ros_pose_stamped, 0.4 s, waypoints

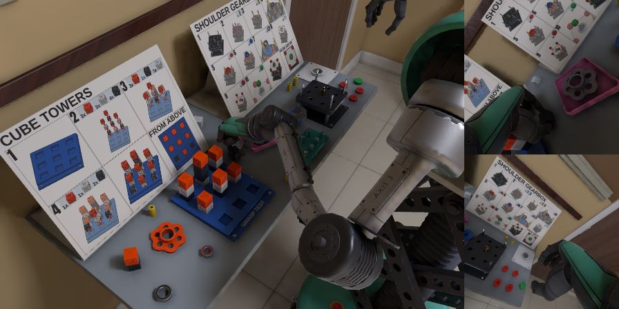R 431 -172 1034, 9 2 -100, 97 22 10, 40, tips 15 19 124, 21 74 125, 4 74 125, -12 75 122, -27 77 109. L 435 321 827, 13 18 -97, -99 -3 -14, 12, tips 15 -26 124, 15 -62 125, 7 -44 73, -10 -40 65, -21 -39 59. Camera -134 738 1519, 57 -41 -71, -58 -82 1
right_pose: {position: {x: 0.4311, y: -0.1719, z: 1.0338}, orientation: {x: 0.622, y: 0.782, z: 0.036, w: 0.032}}
right_gripper: {position: 0.0399}
right_thumb: {thumb_x: 0.0149, thumb_y: 0.0194, thumb_z: 0.1240}
right_index: {index_x: 0.0210, index_y: 0.0743, index_z: 0.1253}
right_middle: {middle_x: 0.0040, middle_y: 0.0743, middle_z: 0.1251}
right_ring: {ring_x: -0.0124, ring_y: 0.0754, ring_z: 0.1217}
right_little: {little_x: -0.0273, little_y: 0.0769, little_z: 0.1091}
left_pose: {position: {x: 0.4347, y: 0.3215, z: 0.8270}, orientation: {x: -0.716, y: 0.689, z: 0.015, w: 0.112}}
left_gripper: {position: 0.0118}
left_thumb: {thumb_x: 0.0149, thumb_y: -0.0261, thumb_z: 0.1244}
left_index: {index_x: 0.0153, index_y: -0.0618, index_z: 0.1255}
left_middle: {middle_x: 0.0066, middle_y: -0.0440, middle_z: 0.0734}
left_ring: {ring_x: -0.0100, ring_y: -0.0404, ring_z: 0.0648}
left_little: {little_x: -0.0214, little_y: -0.0389, little_z: 0.0589}

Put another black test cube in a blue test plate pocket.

right_pose: {position: {x: 0.4310, y: -0.1718, z: 1.0339}, orientation: {x: 0.622, y: 0.781, z: 0.036, w: 0.032}}
right_gripper: {position: 0.0403}
right_thumb: {thumb_x: 0.0153, thumb_y: 0.0189, thumb_z: 0.1238}
right_index: {index_x: 0.0210, index_y: 0.0745, index_z: 0.1253}
right_middle: {middle_x: 0.0041, middle_y: 0.0745, middle_z: 0.1252}
right_ring: {ring_x: -0.0124, ring_y: 0.0752, ring_z: 0.1217}
right_little: {little_x: -0.0272, little_y: 0.0767, little_z: 0.1091}
left_pose: {position: {x: 0.4356, y: 0.3221, z: 0.8932}, orientation: {x: -0.660, y: 0.743, z: -0.011, w: 0.111}}
left_gripper: {position: 0.0000}
left_thumb: {thumb_x: 0.0159, thumb_y: -0.0434, thumb_z: 0.1195}
left_index: {index_x: 0.0181, index_y: -0.0476, index_z: 0.1209}
left_middle: {middle_x: 0.0066, middle_y: -0.0441, middle_z: 0.0690}
left_ring: {ring_x: -0.0099, ring_y: -0.0404, ring_z: 0.0605}
left_little: {little_x: -0.0204, little_y: -0.0399, little_z: 0.0559}
